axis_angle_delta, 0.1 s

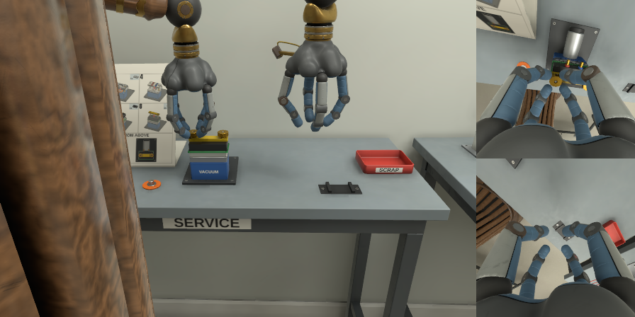R 561 -461 179, 0 0 -100, -6 -100 0, 44, tips 0 -32 179, 32 0 179, 0 32 179, -32 0 179. L 646 -177 140, 0 0 -100, 73 -68 0, 29, tips 0 25 179, 25 0 179, 0 -24 179, -25 0 179. Base. Camera -231 -221 465, 90 -7 -43, -9 -100 -2

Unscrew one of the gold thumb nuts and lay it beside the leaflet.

right position: 0.0 0.0 -0.1; gripper: 4.4; index: 0.0 0.0 0.0; middle: 0.0 0.0 0.0; ring: 0.0 0.0 0.0
left position: 0.0 0.0 -0.2; rotation: 0.00 0.00 -1.00 20.2; gripper: 2.2; thumb: 0.0 -0.4 0.0; index: -0.4 0.0 0.0; middle: 0.0 0.4 0.0; ring: 0.5 0.0 0.0
base: 0.0 0.0 0.0
